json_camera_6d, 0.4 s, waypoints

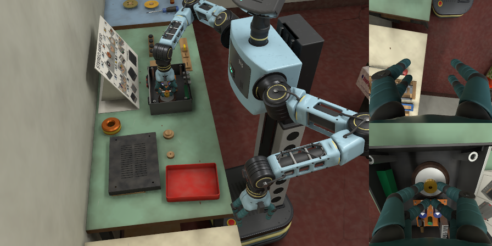R -83 -147 1708, 4 68 73, -100 9 -3, 20, tips 18 -18 130, 19 18 131, -19 7 127, -19 -7 127. L 208 282 1136, 4 69 73, 97 -20 14, 76, tips 19 46 131, 19 -46 131, -19 -46 131, -19 46 132. Base. Camera 2030, -4 -68 -73
{"right": {"position": [-0.083, -0.147, 1.708], "rotation": [0.088, 0.724, -0.685, -0.995, 0.093, -0.030], "gripper": 0.020, "thumb": [0.018, -0.018, 0.130], "index": [0.019, 0.018, 0.131], "middle": [-0.019, 0.007, 0.127], "ring": [-0.019, -0.007, 0.127]}, "left": {"position": [0.208, 0.282, 1.136], "rotation": [-0.245, -0.697, 0.674, 0.969, -0.205, 0.140], "gripper": 0.076, "thumb": [0.019, 0.046, 0.131], "index": [0.019, -0.046, 0.131], "middle": [-0.019, -0.046, 0.131], "ring": [-0.019, 0.046, 0.132]}, "base": [0.000, 0.000, 0.000]}

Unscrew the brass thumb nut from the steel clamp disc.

{"right": {"position": [-0.099, -0.138, 1.701], "rotation": [0.929, 0.239, -0.282, -0.367, 0.686, -0.628], "gripper": 0.005, "thumb": [0.018, -0.010, 0.128], "index": [0.019, 0.005, 0.126], "middle": [-0.019, 0.006, 0.127], "ring": [-0.019, -0.006, 0.127]}, "left": {"position": [0.208, 0.283, 1.136], "rotation": [-0.245, -0.697, 0.674, 0.969, -0.205, 0.139], "gripper": 0.075, "thumb": [0.019, 0.046, 0.130], "index": [0.019, -0.046, 0.131], "middle": [-0.019, -0.046, 0.130], "ring": [-0.019, 0.046, 0.132]}, "base": [0.000, 0.000, 0.000]}
